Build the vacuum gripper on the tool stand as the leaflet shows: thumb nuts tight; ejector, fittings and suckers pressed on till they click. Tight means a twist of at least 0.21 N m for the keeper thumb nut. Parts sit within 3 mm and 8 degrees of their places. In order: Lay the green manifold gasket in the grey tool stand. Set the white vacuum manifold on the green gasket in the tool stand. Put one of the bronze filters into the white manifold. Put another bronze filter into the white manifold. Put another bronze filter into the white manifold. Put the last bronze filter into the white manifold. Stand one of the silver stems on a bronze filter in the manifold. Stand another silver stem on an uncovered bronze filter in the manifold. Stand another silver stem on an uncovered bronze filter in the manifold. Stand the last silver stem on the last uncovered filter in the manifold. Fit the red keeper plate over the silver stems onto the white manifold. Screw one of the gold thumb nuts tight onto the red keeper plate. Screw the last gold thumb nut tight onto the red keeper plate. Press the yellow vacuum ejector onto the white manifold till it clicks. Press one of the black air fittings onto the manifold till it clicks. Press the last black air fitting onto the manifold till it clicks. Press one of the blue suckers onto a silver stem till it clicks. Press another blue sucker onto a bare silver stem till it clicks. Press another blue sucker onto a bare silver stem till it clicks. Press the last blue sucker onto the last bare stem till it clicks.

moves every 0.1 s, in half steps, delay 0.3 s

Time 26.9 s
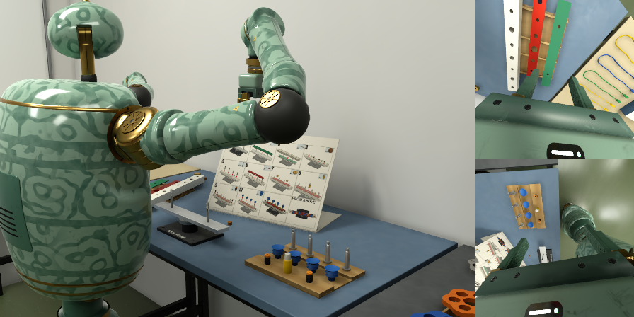C513 R513553536500600500439500421110e518533473 L407599737500600500411500545059e420548667

L507588508
L503580505502500498500
L502560502
L500538500
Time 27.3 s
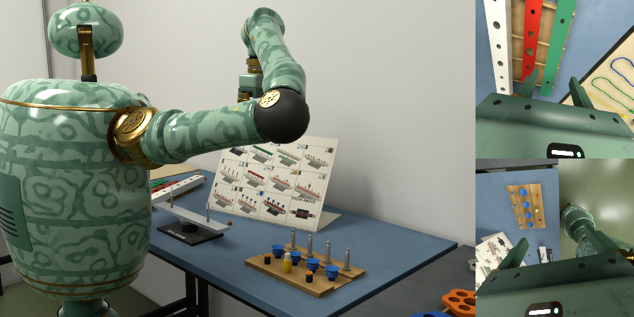C513 R513553536500600500439500421110e518533473 L409619738499600499411500546059e418560667

L500520500
L500508500
hold
hold
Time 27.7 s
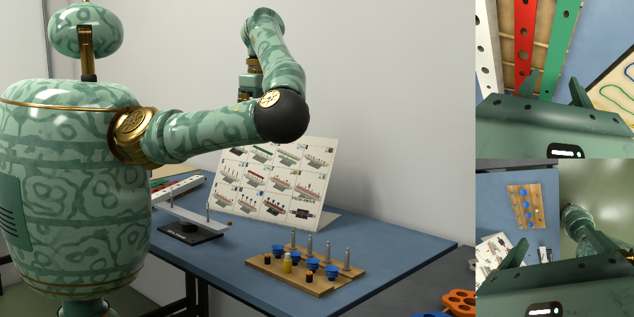C513 R513553536500600500439500421110e518533473 L410631739500600500411500546059e415568668

hold
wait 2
L497514493500502500500
L497528487
L497536485
